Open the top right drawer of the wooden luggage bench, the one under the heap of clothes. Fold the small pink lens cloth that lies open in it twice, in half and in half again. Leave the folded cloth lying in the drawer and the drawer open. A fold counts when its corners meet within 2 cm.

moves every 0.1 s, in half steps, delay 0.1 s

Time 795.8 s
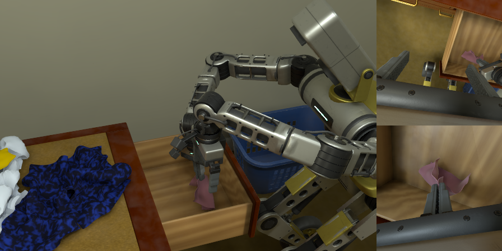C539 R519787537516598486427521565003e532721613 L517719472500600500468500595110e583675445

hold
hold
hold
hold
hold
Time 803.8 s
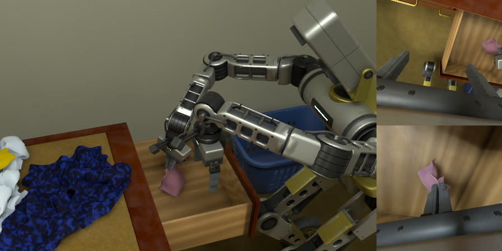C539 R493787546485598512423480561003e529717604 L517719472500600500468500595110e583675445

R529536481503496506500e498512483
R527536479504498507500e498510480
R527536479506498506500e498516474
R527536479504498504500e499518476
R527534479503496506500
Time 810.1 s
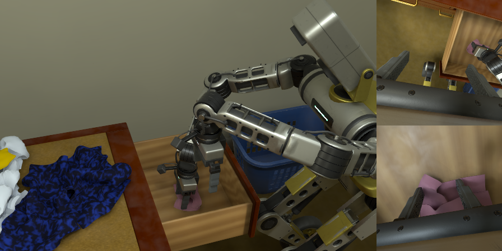C539 R503813534489599496471500596069e532733600 L517719472500600500468500595110e583675445

R511506495501482499506
R511506495500482500500
R513508496500482500506
R513508496501482499500
R513506496501482499505
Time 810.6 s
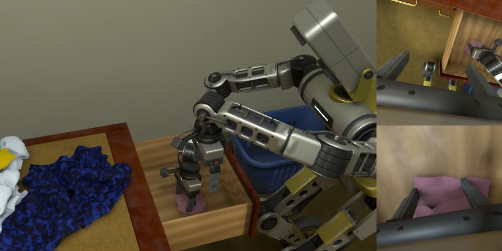C539 R505813532490599495456500590081e532733600 L517719472500600500468500595110e583675445

R514506497501482499500
R513508499501482499500
hold
hold
R504508502501498501500
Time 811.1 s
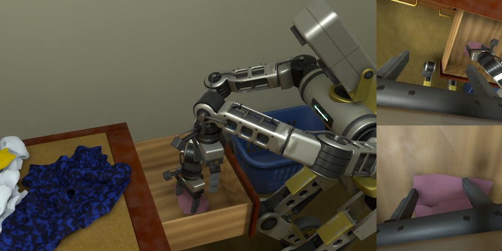C539 R507813531491599494445500584086e532733600 L517719472500600500468500595110e583675445

hold
hold
hold
R504502502
R504496502
R501484501501500499500
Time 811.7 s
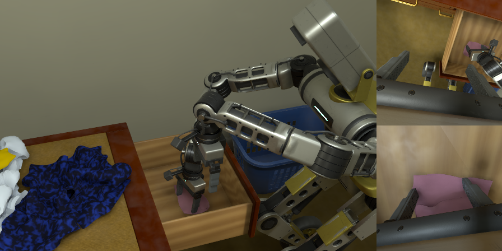C539 R507812532490599494444500583086e532733600 L517719472500600500468500595110e583675445

R500470503501502499505
R501458507503508494500
R504454510506518486505
R505456514509522483500
R504458513509524483503
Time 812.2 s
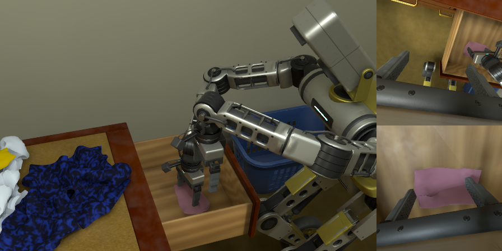C539 R508803533497600498452501588096e531729601 L517719472500600500468500595110e583675445

R504462513507522485500
R503468511506520486500
R503480509504514490500
R501490504502506496500
R500496503501502499500
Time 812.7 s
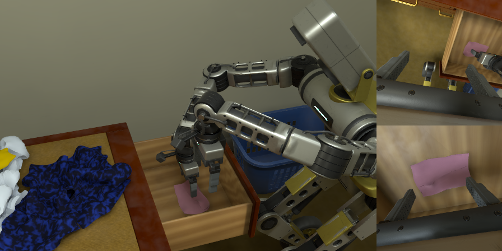C539 R509794536509600503468500595099e530725601 L517719472500600500468500595110e583675445

hold
hold
hold
R500502497500504500500
R502502496501512501497
R503504494501522504500
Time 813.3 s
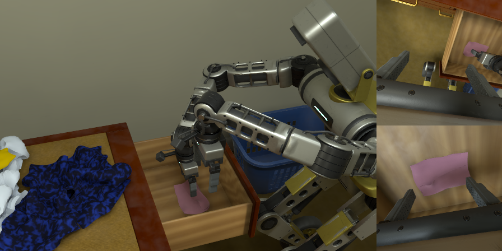C539 R509794536509600504473499596096e530725600 L517719472500600500468500595110e583675445

R504506493501530504500
R503508492501534504500e499502493
R504508490503536503496e499498493
R504508490504536504500
R503508492503536506497
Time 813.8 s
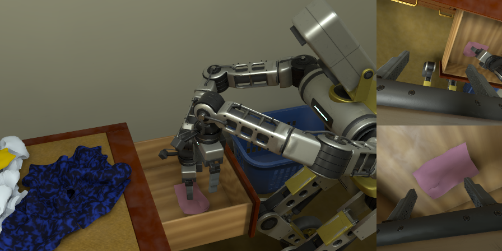C539 R510796534506600504505496600092e530726599 L517719472500600500468500595110e583675445

R504508493501536504500
R504506490501536504497
R504506490503536506500
R504508490503536506500
R503508492501536504500
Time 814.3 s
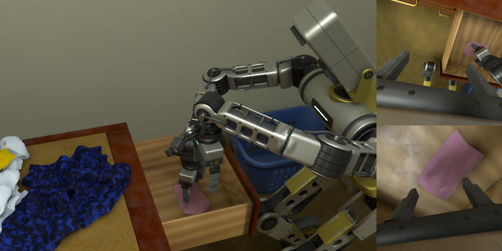C539 R511798531502600504539495592086e530728597 L517719472500600500468500595110e583675445

R503506492501538504495
R506506492504538504500
R506508492504536504497
R503508492503536506500
R503508492503536506497e500500492
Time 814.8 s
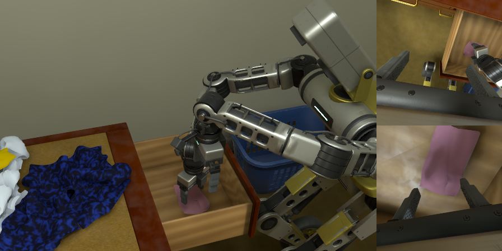C539 R512800529500600506569496572078e530730594 L517719472500600500468500595110e583675445

R504508493501536504500
R504506493501536504500
R504506493504536504500
R504508490504536504496
R504516490501532504500
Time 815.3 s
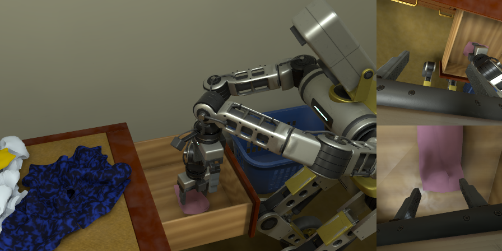C539 R514802527498600509590498544071e531732590 L517719472500600500468500595110e583675445

R503522494500524503500
R501530499501514501500
R501536499
R500534500
R500526500
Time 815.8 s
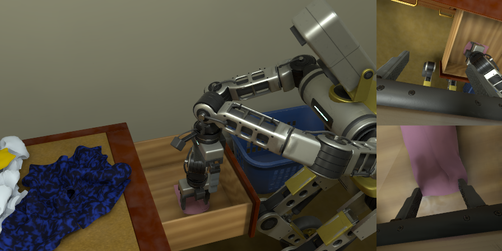C539 R514811526498599511595498533071e532736588 L517719472500600500468500595110e583675445

R500514500
R500504500
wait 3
R499502501499500501500
R499504501
R500504503
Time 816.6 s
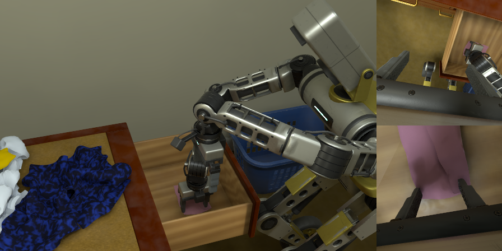C539 R514812526497599510594499533071e533737588 L517719472500600500468500595110e583675445

R499504501500500500492
R494506500
R493506498500500500493
R492504497
R490506498501500501493
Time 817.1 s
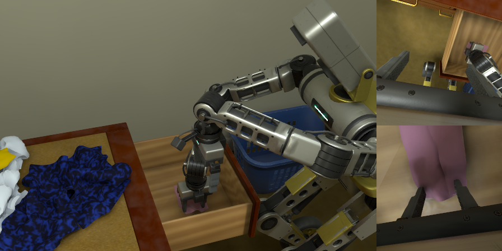C539 R513813526498600510594498533056e533737587 L517719472500600500468500595110e583675445

R490506498
hold
hold
R497506500
hold
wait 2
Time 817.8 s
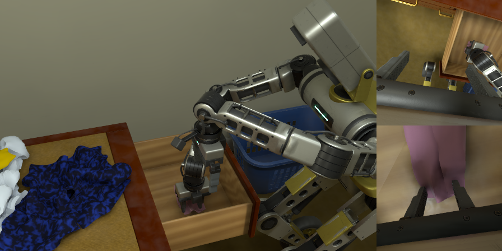C539 R512813525498599510594498533049e533737586 L517719472500600500468500595110e583675445

R500504503500500500507
R503502503
R506502503499500501507
R508504503
R508506503501500501507
R510506504
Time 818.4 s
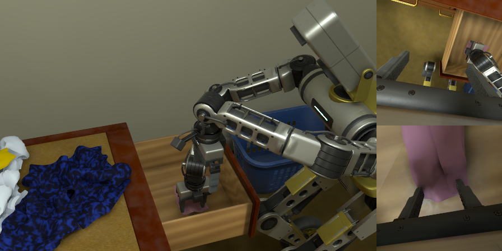C539 R513813526498600510595499533070e533737587 L517719472500600500468500595110e583675445

R510508504500500500508
R510508504
R508508503
R506508503
hold
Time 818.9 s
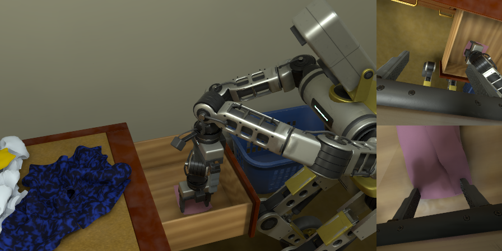C539 R514813526497600510595499533078e533737588 L517719472500600500468500595110e583675445

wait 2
R503502503
R503496503500500500497
R500480503
R493464507499500501490
R473462526497500500466
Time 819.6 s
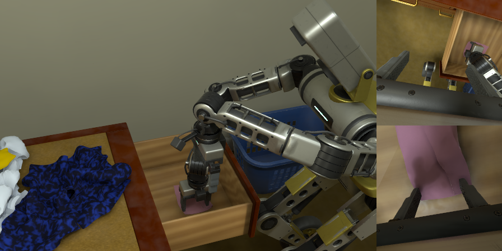C539 R515811527498599510595499533075e532737590 L517719472500600500468500595110e583676445

R455470546494500500465
R460480542
R475486524497502500500
R490494510
hold
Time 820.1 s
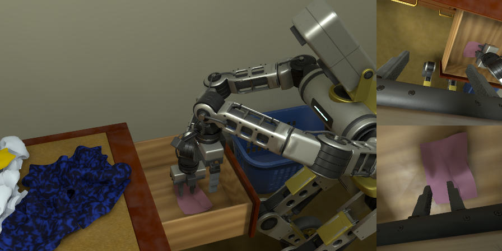C539 R506803535497600506595500532030e532732599 L517719472500600500468500595110e583675445

R500502500
hold
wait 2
R497504506504500496495
R496512510509500492492
R496526510509500492500
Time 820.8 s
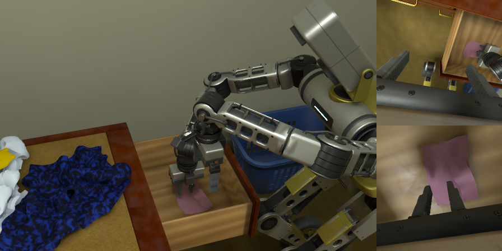C539 R505804536500600508595498532022e531733597 L517719472500600500468500595110e583675445

R497538508506500494500
R498536504
R499528501
R500516500
hold
